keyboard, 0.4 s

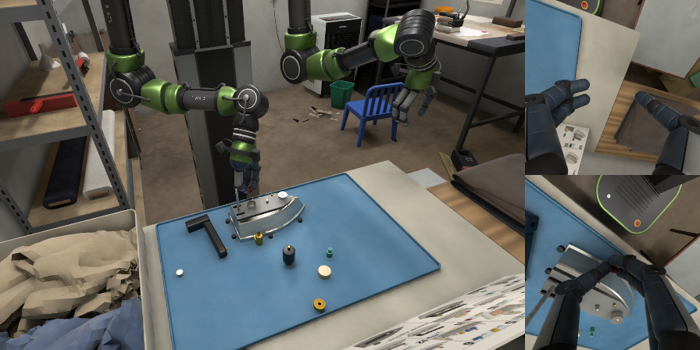R -64 551 698, 3 100 5, 44 -5 90, 0, tips 0 -10 145, 12 4 144, -12 12 147. L 386 401 784, 0 100 0, 84 0 54, 60, tips 0 39 137, 12 -38 138, -12 -38 138. Base. Camera 1419, -2 59 81, 100 4 0

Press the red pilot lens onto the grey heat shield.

R> d31 r22 s20 q24 l1 x1 L> x1
